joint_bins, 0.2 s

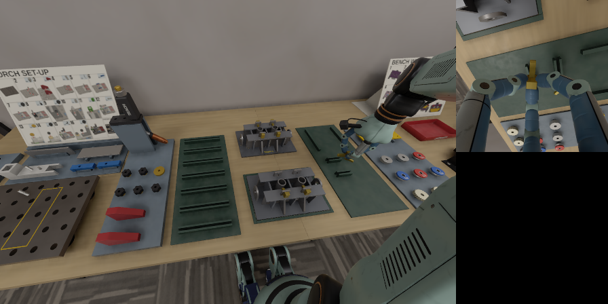R joints 41 4 101 10 67 -1, 331 -262 133, 1 3 -100, 72 -69 -1, 8, tips 0 -14 145, 12 7 145, -6 4 143. Torso joints 146. Base. Camera 60 199 536, 64 -9 -77, -14 -99 0

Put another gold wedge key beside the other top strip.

122 124 130 128 130 105 0 128 128 128 128 128 128 128 128 128 128 128 128 128
